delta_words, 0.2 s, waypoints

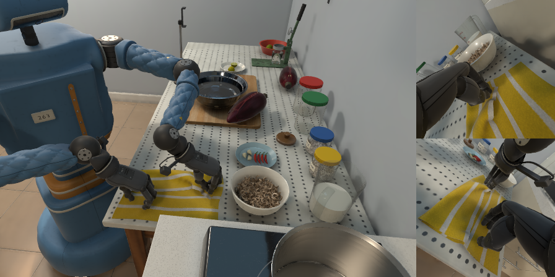R -188 630 523, 0 100 0, 100 0 -4, 29, tips 17 24 124, 26 69 125, 6 70 125, -15 70 121. L 20 631 562, 10 100 0, -99 10 4, 0, tips 15 -44 122, 24 -50 125, 6 -49 124, -13 -48 121. Camera 647, 2 61 79, 100 -3 0

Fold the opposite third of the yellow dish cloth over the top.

R down 1 tipaway 0 open 1t499498500i500500500m500499500r500500500 L right 17 down 1 near 1 ccw 6 tipright 9t505476488i499517492m500509495r500500500
